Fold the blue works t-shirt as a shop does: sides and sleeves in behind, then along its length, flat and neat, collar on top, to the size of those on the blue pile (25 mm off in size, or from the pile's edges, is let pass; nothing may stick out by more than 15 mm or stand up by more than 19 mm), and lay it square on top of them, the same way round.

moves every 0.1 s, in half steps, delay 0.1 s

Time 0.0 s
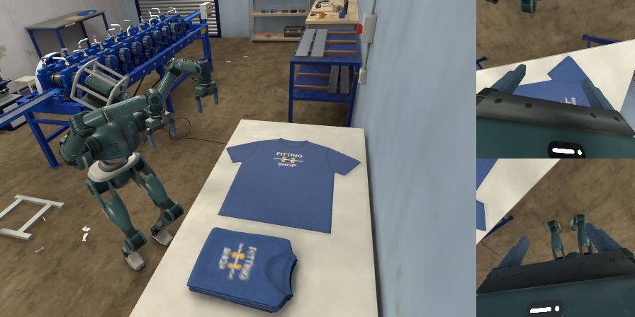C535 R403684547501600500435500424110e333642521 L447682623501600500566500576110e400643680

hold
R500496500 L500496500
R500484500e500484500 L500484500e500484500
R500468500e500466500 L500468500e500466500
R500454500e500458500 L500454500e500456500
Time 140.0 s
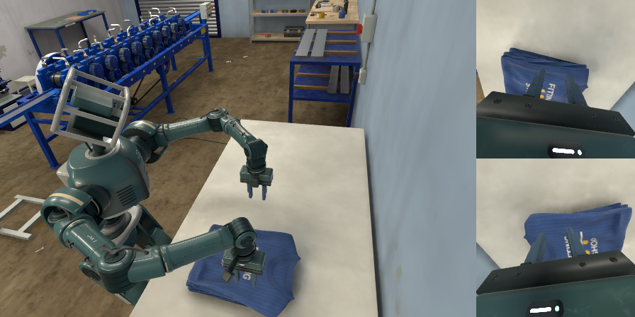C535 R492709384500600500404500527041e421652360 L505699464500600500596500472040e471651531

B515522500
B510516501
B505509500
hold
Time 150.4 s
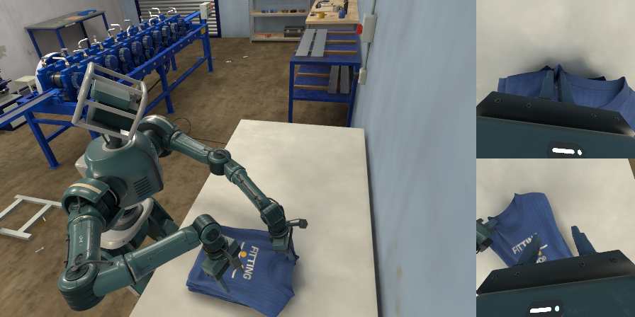C535 R482704381525597493442509419060e402651348 L532739425533594490473500404006e469674489

hold
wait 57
L496494501498494501500
L494482502497490502500
L495472503495488503495e513476515
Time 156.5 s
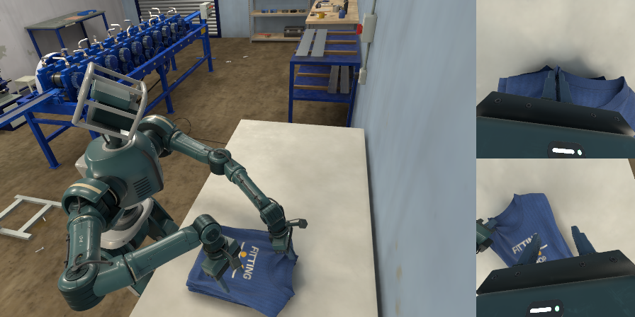C535 R482704381525597493442509419060e402652348 L532738425534594490474500404004e470674490

L493466505495486503500
L492464506497484502500
L490462507497484502500
L487460509494484502500
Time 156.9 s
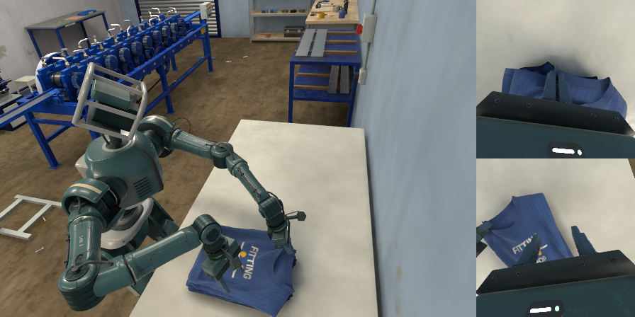C535 R482704381525597493442509419060e402652348 L530731426533594491484496401003e473669493

L486458512494482502500
L485456513495480503500
L480454514495480503500
L479454515495480503500
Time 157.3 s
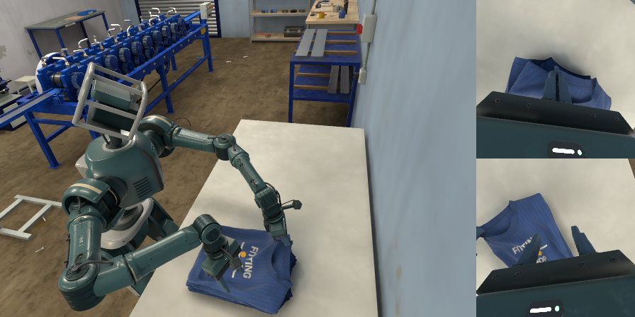C535 R482704381525597493442509419060e402652348 L527722428532594491497492400003e476663499

L476454519495478503500e509468530
L473452521493478505500e509462530
L471450522492478503500
L468454524493478505500
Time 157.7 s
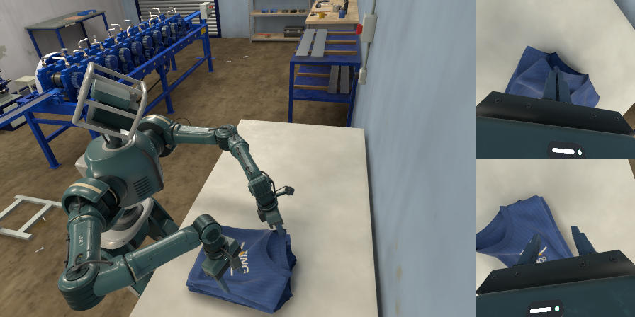C535 R482705381525597493442509419060e402652348 L522711432532595492514487402003e478656506

L470456523495478503500
L480474514497486502500
L493490505
hold
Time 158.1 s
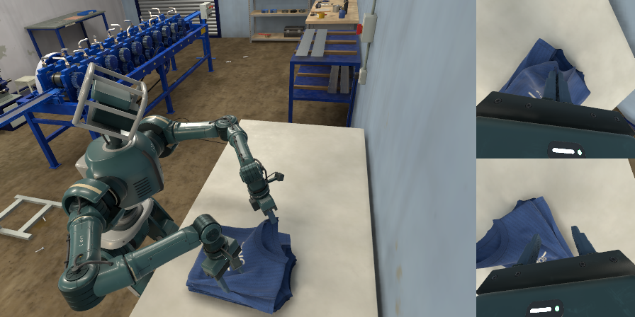C535 R482704381525597493442509419060e402652348 L515702436531595492528483405003e479651512

hold
hold
hold
L499502498
hold
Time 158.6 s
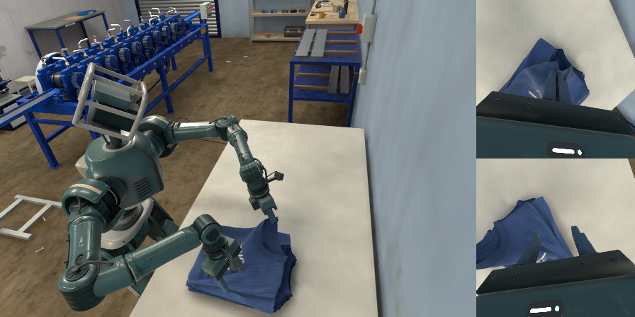C535 R482704381525597493442509419060e402652348 L515702436531595492528483405003e479651513

hold
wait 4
L483482511497490502500
L466462525494478502500
L458452531492474503500
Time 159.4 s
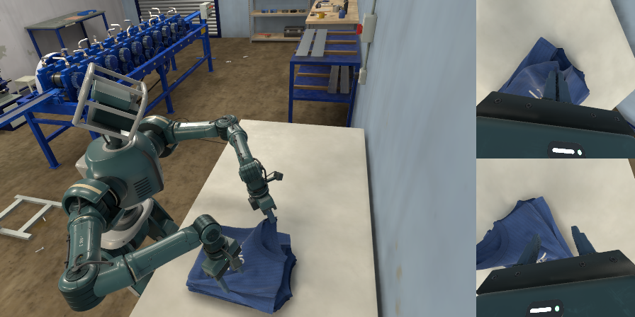C535 R482705381525597493442509419060e402652348 L514701437530595492531483406003e479650514

L456456532493476505500
L455460533493476505500
L452462533493476505500
L450464534493476505500e495470532
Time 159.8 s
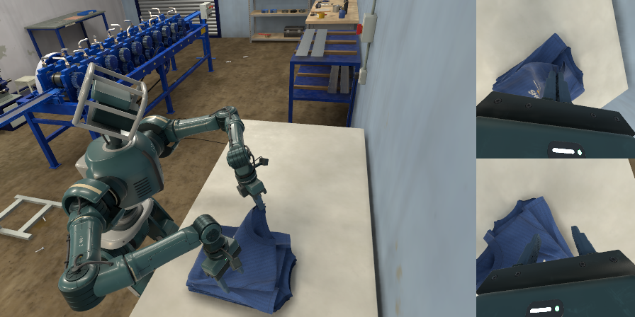C535 R482705381525597493442509419060e402652348 L504692444530595493548478415003e480645522

L450466534493476505500e495472532
L452470535495476503500
L450476537495476503500
L449478535493476505500
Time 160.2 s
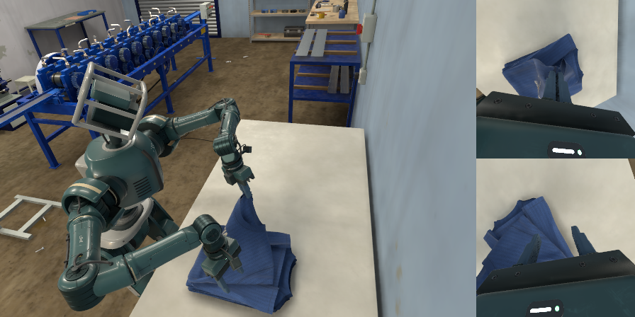C535 R482704381525597493442509419060e402651348 L493684452529596493563476426003e479640530

L450480534493476505500
L450484534493478505500
L452486535495478503500
L452490533495480503500e490484528
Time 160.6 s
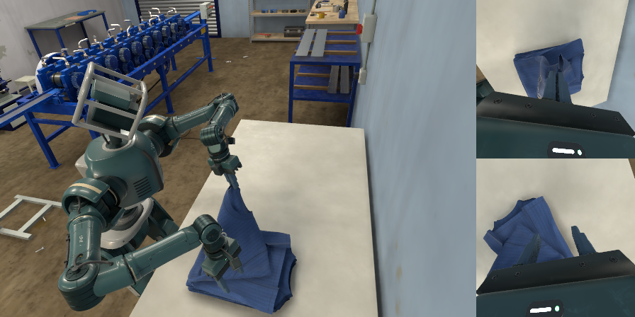C535 R482705381525597493442509419060e402651348 L482680459527596493576474440003e478637537

L452492533495480503500
L454496532495480503500
L457498529495482503500
L460500527495484503500
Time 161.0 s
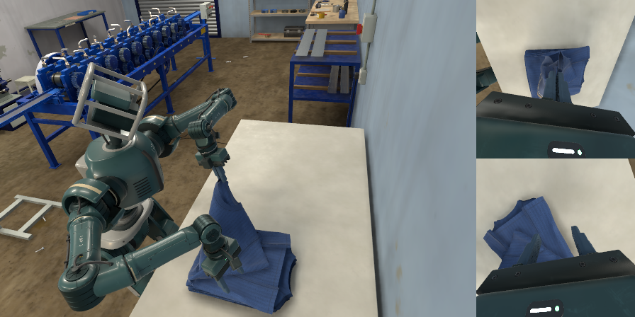C535 R482704381525597493442509419060e402652348 L471678467527596493585473454003e476634542

L462502526495484503500
L464504525495484503500
L465506524497486502500
L467506520497488502500
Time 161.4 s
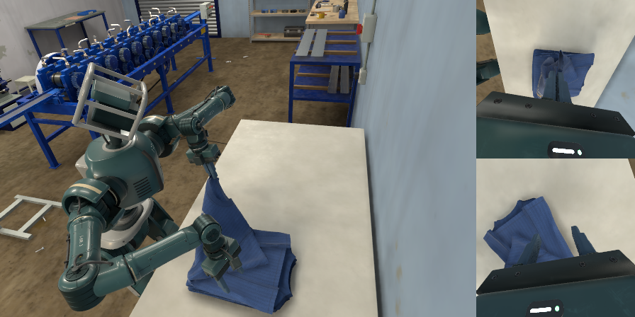C535 R482704381525597493442509419060e402652348 L463679472525596493590474466003e474634546

L472506516497488502500
L485504510
hold
hold
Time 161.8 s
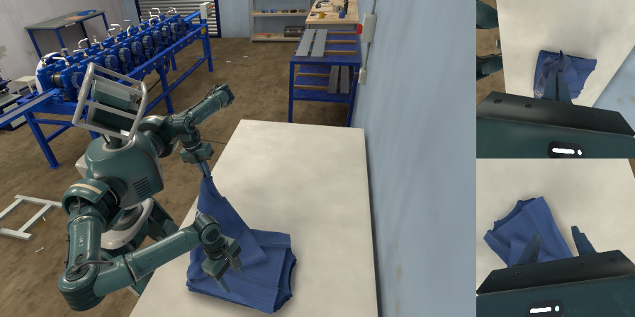C535 R482704381525597493442509419060e402652348 L457680476525596492593474473003e474633548

hold
hold
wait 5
R509500513500498500500
R518500526499496498500
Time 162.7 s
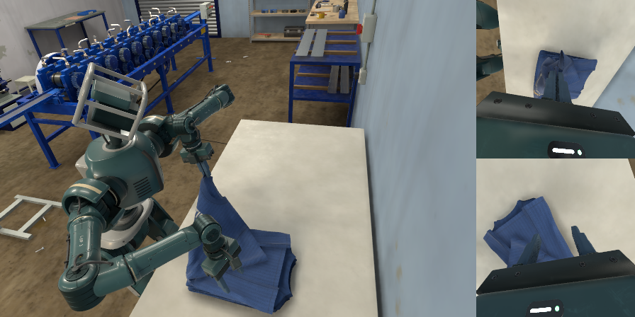C535 R482704381525597493442509419060e402652348 L457680476525597493593474473003e474633548

R524500535497496499500
R526502538497494499500
R528502541499494498500
R530502545499494498500
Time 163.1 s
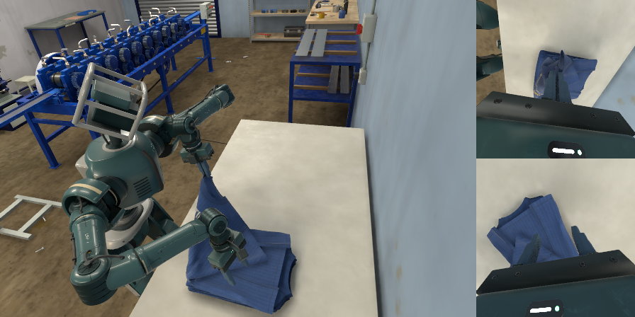C535 R487705388526596492445508417060e409651352 L457680476525597493593474473003e474633548

R531504549497494499500
R532506551497494499500
R534506550499494498500
R535508551499492498500e544494536
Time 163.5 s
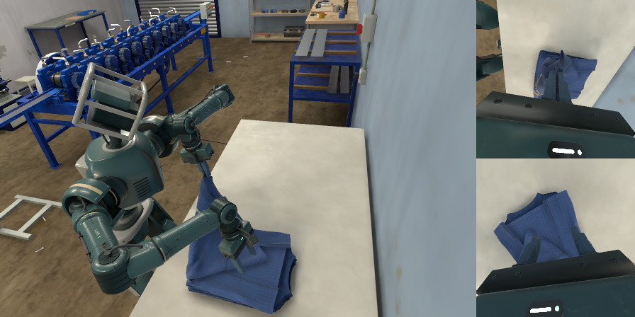C535 R494706398527596492449507414060e418651358 L457680476525597493593474473003e474633548

R533510552496492498500
R534510554496492498500
R533512555497492499500
R532514554499492498500
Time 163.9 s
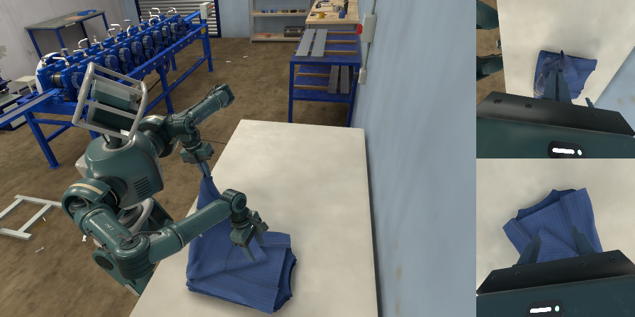C535 R501708410528596491454506411060e428650366 L457680476525597493593474473003e474633548

R530516552498492497500
R530516552496492498500
R529518550496494498500
R527518550499494498500
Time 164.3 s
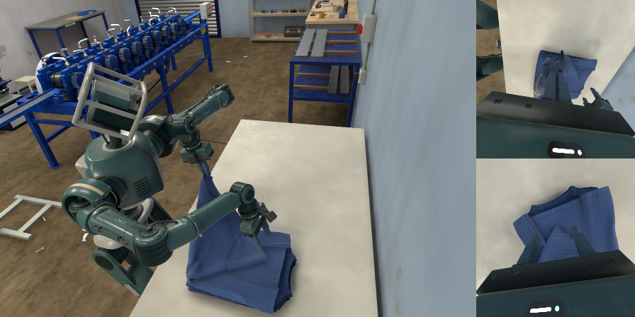C535 R508711422529595491460504409060e436652376 L457680476525597493593474473003e474633548

R525520548499492498500
R524520546496492498500
R522522543496492498500
R521520541499494498500
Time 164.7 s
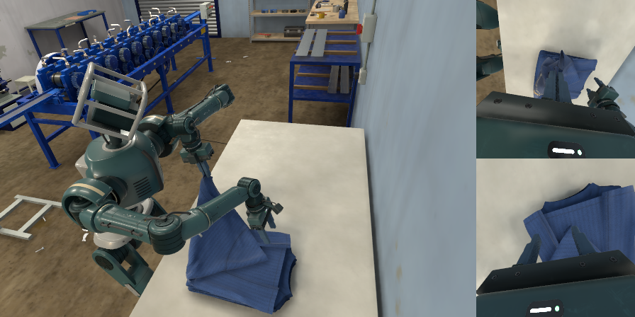C535 R514715432531595491464502407060e443654386 L457680476525597493593474473003e474633548

R519520538499494498500
R516520535499494498500
R516520530497494499500
R515518529497496499500
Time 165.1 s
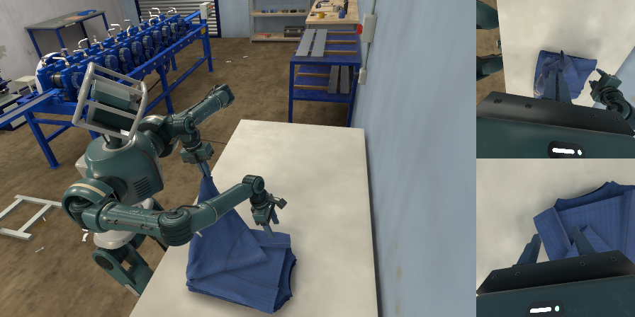C535 R518720441532594491469502405060e446658394 L457680476525597493593474473003e474633548

R511518527499496498500
R507516522499496498500
R505508511
hold
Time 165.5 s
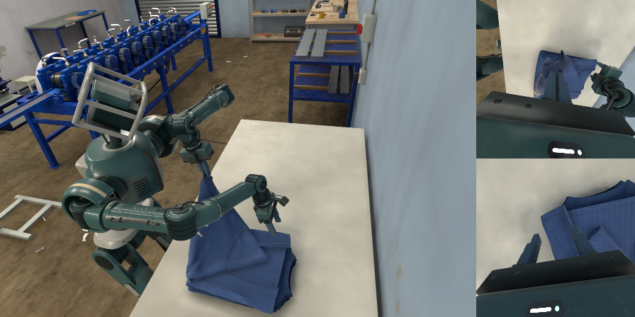C535 R520724447533594490472500404060e448660401 L457680476525597493593474473003e474633548

hold
hold
R500506500
R503514501
R503520498
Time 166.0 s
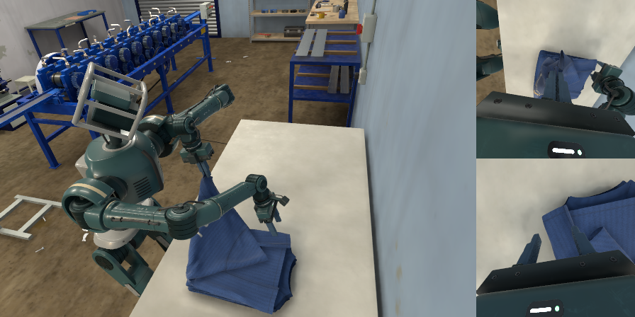C535 R521725447533594491472500404060e448660401 L457680476525597493593474473003e474633548

R503524498
R503526498
R503526498
R503528498
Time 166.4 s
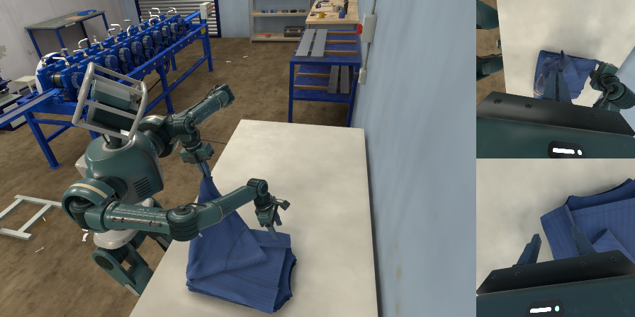C535 R521730447533594491472500404060e449663402 L457680476525597493593474473003e474633548

R503528498
R503526498
R503524498
R502520499
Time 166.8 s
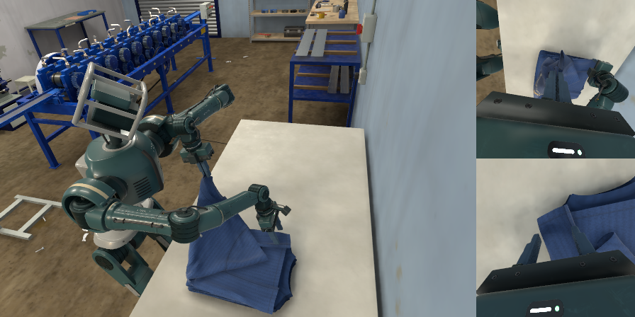C535 R522736446533594491472500404060e449667403 L457680476525597493593474473003e474633548

R502516499
R502510499
hold
hold
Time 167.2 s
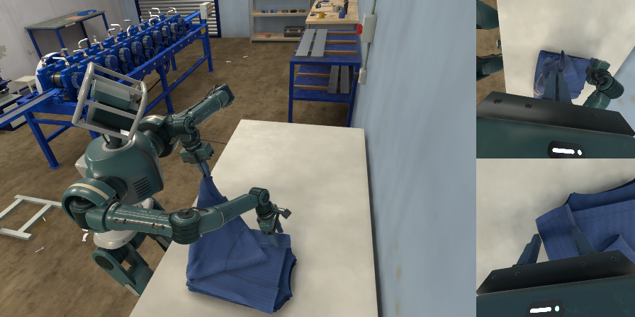C535 R522739446533594490472500404060e449669404 L457680476525597493593474473003e474633548

hold
R502504499500500500490
R502506499500500500490
R500506500502498499496
R499506503503498501503
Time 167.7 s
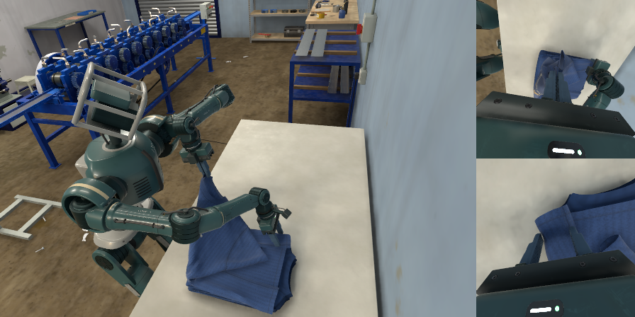C535 R523739446533594490472499404050e449669404 L457680476525597493593474473003e474633548

R500506500
hold
hold
R500506500500500500490
R500506500500500500490
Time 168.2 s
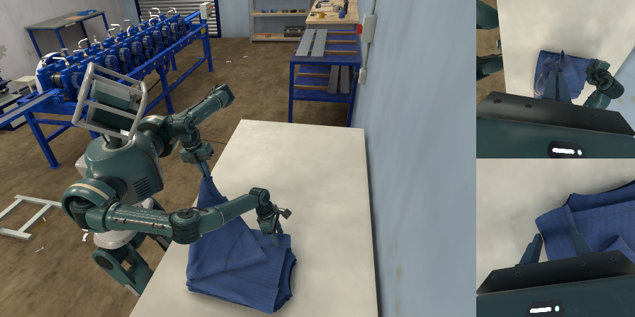C535 R523739446533594490473500404054e449669404 L457680476525597493593474473003e474633548

hold
R499506503503500501503
R499506503503500501497
hold
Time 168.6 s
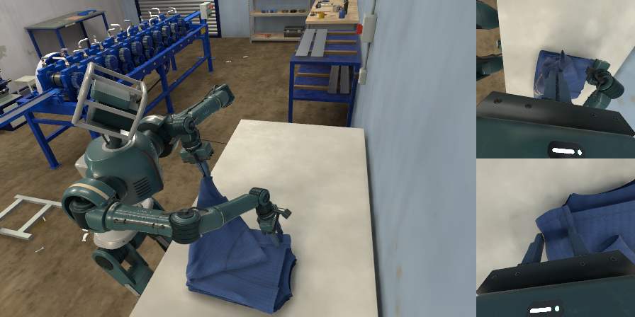C535 R523739446533594490473500404048e449669404 L457680476525597493593474473003e474633548

hold
hold
R499506503502500499490
R499506503502500499490
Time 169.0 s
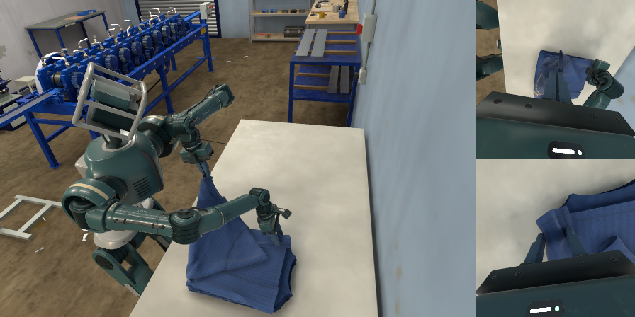C535 R523739445533594490472499404038e449669404 L457680476525597493593474473003e474633548

hold
R501506504501500502503
R501506504501500502497
hold
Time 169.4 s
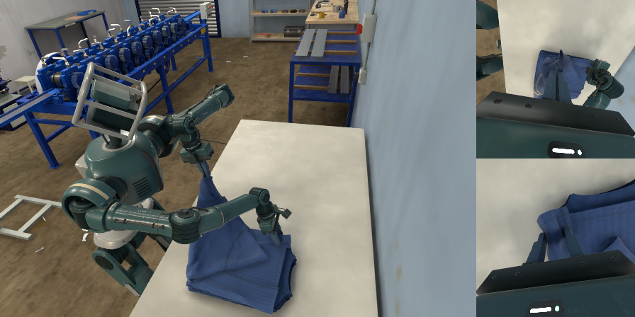C535 R523739446533594490472499404036e449669404 L457680476525597493593474473003e474633548

hold
hold
R499506503503500501490
R499506503503500501490
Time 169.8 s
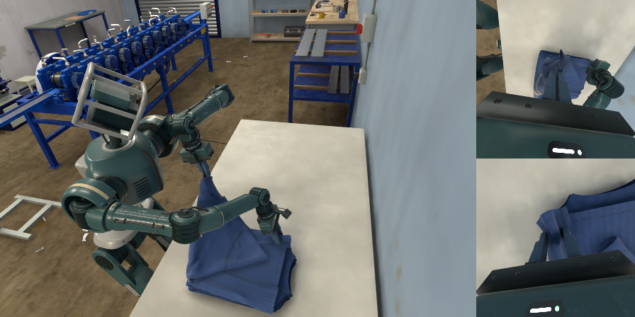C535 R523739446533594490472499404026e449669404 L457680476525597493593474473003e474633548

hold
R499506503502498499503
R499506503502500499495
R498506501501500502490
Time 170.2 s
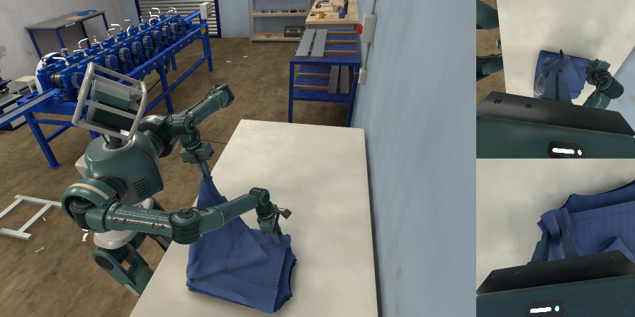C535 R523739446534594490473500404025e449669404 L457680476525597493593474473003e474633548

R498506501501500502490
hold
hold
R499506503501500502495
hold
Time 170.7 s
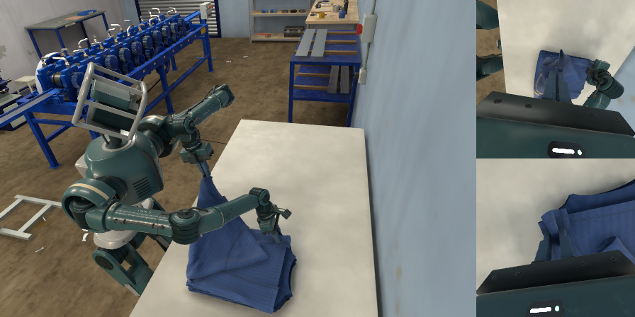C535 R523739445533594490472500404016e449669404 L457680476525597493593474473003e474633548

hold
R499506503502498499494
R499506503502498499494
R498506501
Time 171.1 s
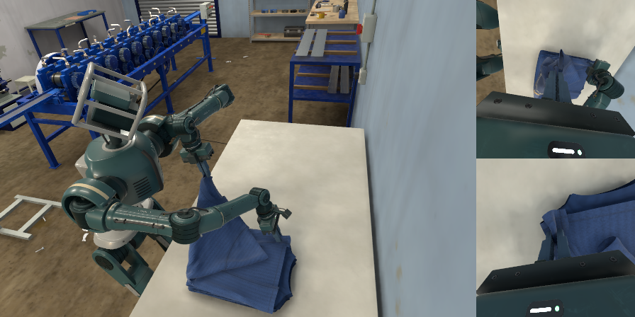C535 R523739446533594490473500404006e449669404 L457680476525597493593474473003e474633548

hold
hold
R498506501501500502490
hold
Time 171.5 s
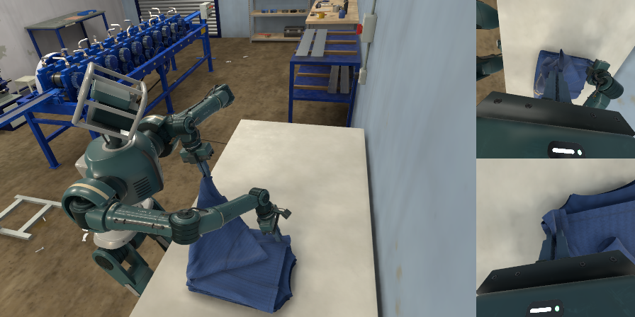C535 R523739446534594491473500404005e449669403 L457680476525597493593474473003e474633548

hold
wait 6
R498494501502504499500 L501494502499500498500
R498480501503508498500 L502488503
R499468498503508498500 L503484505499500498500
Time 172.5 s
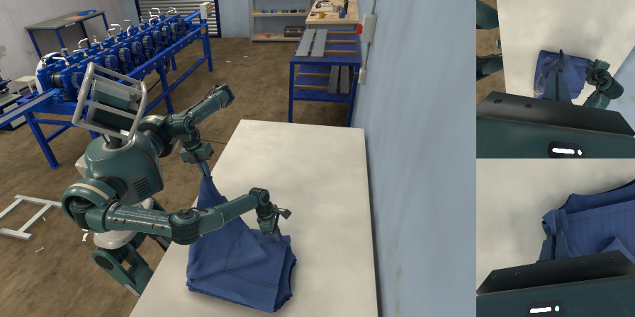C535 R523738446534594491472501404005e449668403 L457680476525596492593473473003e474633549

R499462498505508497500 L502484506499500496500
R498458497507510495500 L503482508
R495456496505510497500 L504480509499500496500
R497454495505510497500 L506478508498498497500
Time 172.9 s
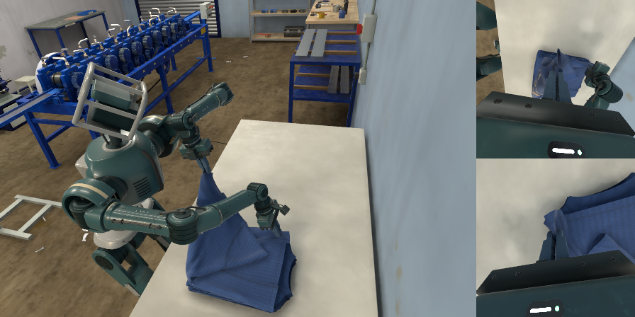C535 R522730445536593492466505406005e448664400 L458676477528596492592471473003e472631550

R497452495507512495500 L506478508498498497500
R495450493507512495500 L507476510499500496500
R494448492507512495500 L506476513498500494500e486486519
R492444491507514495500 L507474514498500494500
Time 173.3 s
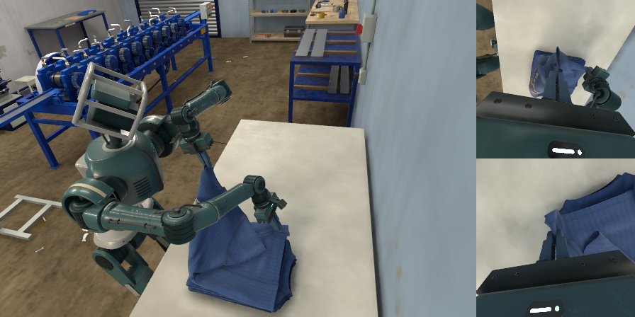C535 R521720444538592493458511410005e447658396 L459671479531595491591468474003e471630553

R490442490507514493500 L507472514499500496500
R491442487507514493500 L510472515499500496500
R490440485508514494500 L511470517498500494500
R487438485508514494500 L512468518498500494500
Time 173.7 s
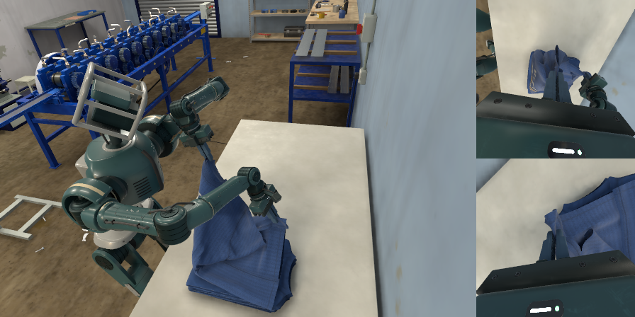C535 R519707442542591494450518415005e444652391 L461665483534593490590464474003e468628557

R486438483507514495500 L512468518498500494500
R486436480508516494500 L514468520498500494500e479488526
R486440480508514494500 L514470520498498494500e473482531
R489462488505508497500 L508480512e482488520
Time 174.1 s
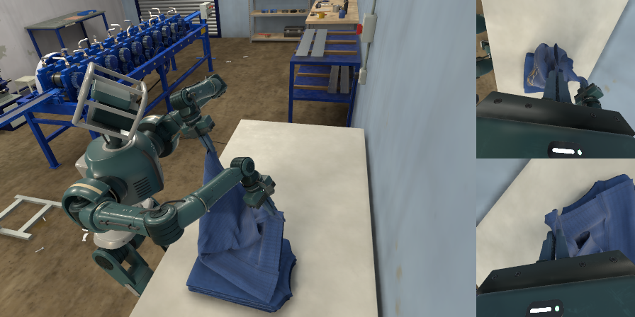C535 R517693438545589495442525423005e441646385 L464658487539592489588460474003e465626562

R497488495 Le495496506
hold
hold
hold
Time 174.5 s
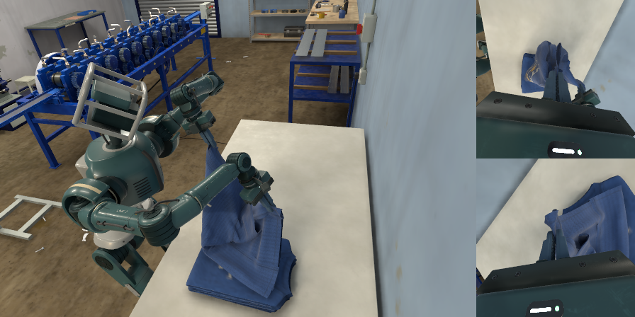C535 R515688436546588495439528426005e439644383 L465656488540591488588458475003e463625564

hold
R500500500
hold
hold
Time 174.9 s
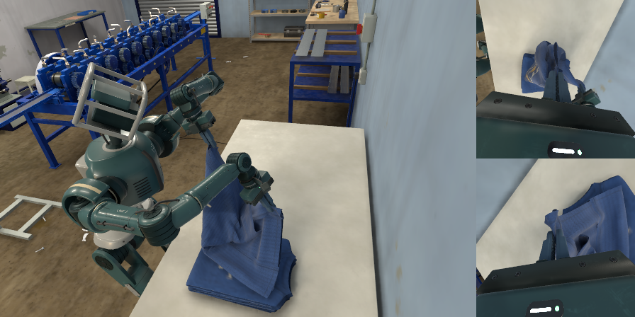C535 R515688436546588495439528425005e439644383 L465656488540591489588458475003e463625564

R500500500500502500500
hold
hold
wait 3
R499486496502504499500 L503498501497514499500
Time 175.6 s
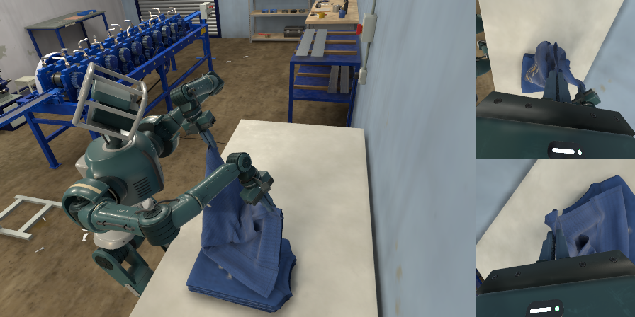C535 R515688436546588495439528426005e439644383 L465656488540591489588458475003e463625564

R496474491505506497500 L506498501496526501500
R495466489505508497500 L507498503494528499500
R495464486505510497500 L508496502494528499500
R493460483507512495500 L508496502495530496500
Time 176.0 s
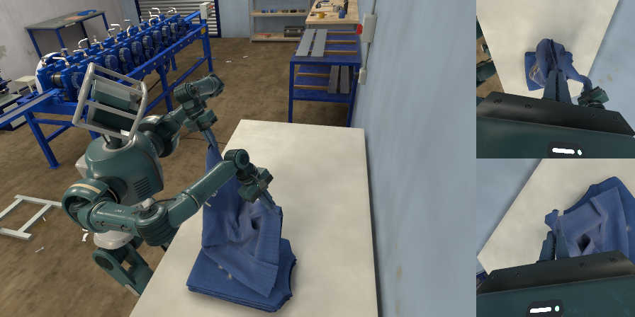C535 R515683434548588495436531430005e438642382 L466656488538590479582457461003e463629568

R492458481507512495500 L508496502495530496500
R491452480507512495500 L508496502495528496500
R488450479507512495500e481474486 L510496500494528495500
R487448477505514494500 L511496502493528493500
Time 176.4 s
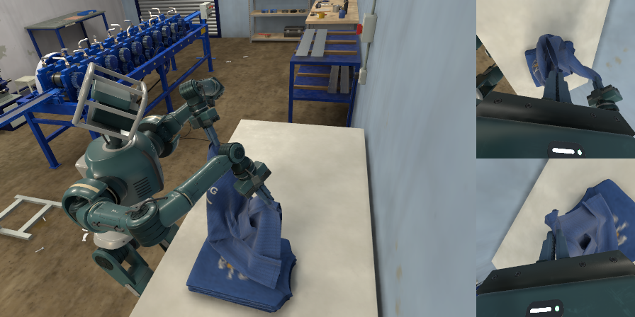C535 R513673430551586495431537437005e435638379 L468655489534588468570453446003e462635574

R485446474507514493500 L511496502494528492500
R484444472508514494500 L511496502494528492500
R481442469508516494500 L513494501493528490500
R479440469508516494500 L511496502493526490500e485520525
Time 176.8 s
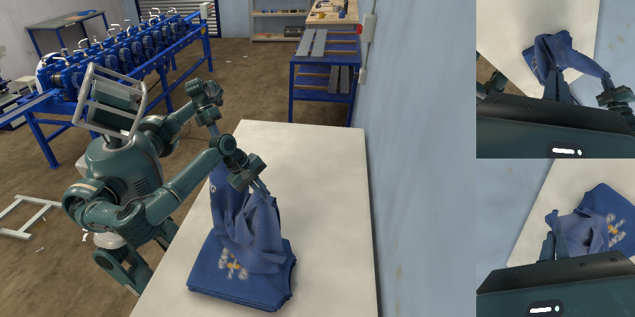C535 R509661424554584494427543447005e430633375 L471654489532584456554446435003e460641579

R476438468508516494500 L511496502493526490500e482516524
R474438465510516493500 L511494502492526488500e484520523
R471438464509516492500 L513494501491526487500
R468440464507516493500 L513496501491526487500
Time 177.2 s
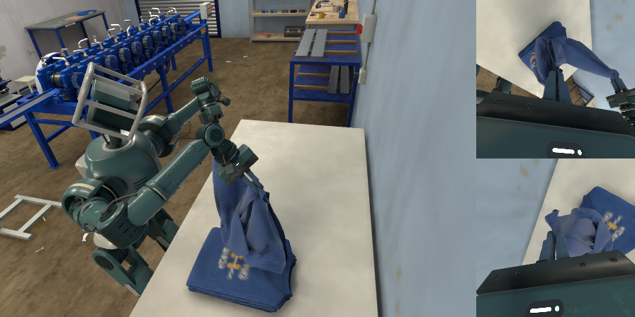C535 R504647417558581493424551460005e423629371 L473653489529579446535439429003e457645584

R468442464508518494500 L514496503493524486500
R467442462510518493500 L514494503492524484500
R464444462510516493500 L511494502492524484500
R461446461508516494500 L511496502492522484500
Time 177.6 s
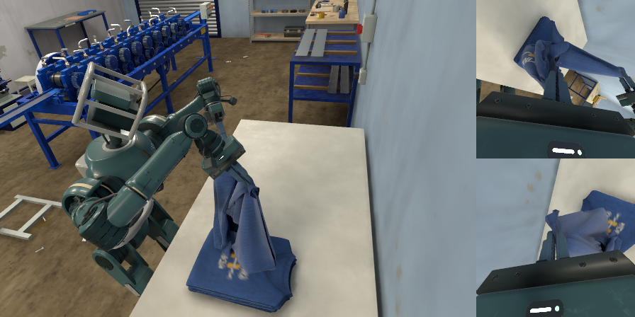C535 R497634408561579491422557473005e416625367 L476652490526572436514431429003e454650588

R461448461508516494500 L514496503492522481500
R460454462510518493500 L514496503492522481500
R460456462509518492500 L511496502492520481500
R458460463507516493500 L511494502491520480500
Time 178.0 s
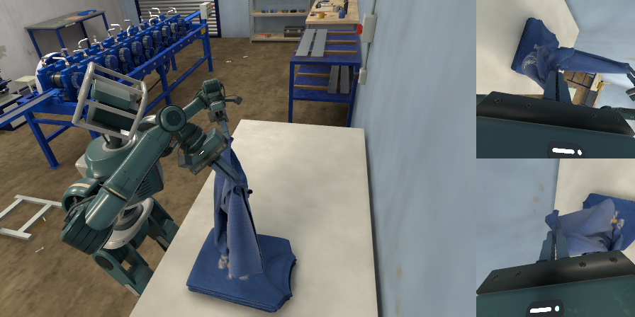C535 R488623400564576489423562487005e409623363 L479651490524564428492427432003e450654592

R456464464508514494500 L511494502490520478500
R458466466508514494500 L511496502490518478500
R458470466507514495500 L511496502490518478500
R459474468507514495500e465496488 L511496502490518478500
